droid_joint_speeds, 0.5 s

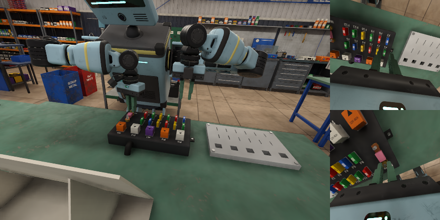R joints 124 3 -90 109 -85 89 122, 345 63 79, 0 0 -100, -28 -96 0, 12. L joints 126 68 -73 132 -72 106 -113, 359 291 171, 0 0 -100, 0 100 0, 21. Torso joints 381. Base. Camera 905 290 371, -89 -12 -44, -16 98 6

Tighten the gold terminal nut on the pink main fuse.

[0.03, 0.00, -0.02, 0.01, 0.02, -0.04, 1.32, 0.92, 0.00, 0.00, 0.00, 0.00, 0.00, 0.00, 0.00, 0.82, 0.000, 0.000, 0.000, 0.000]
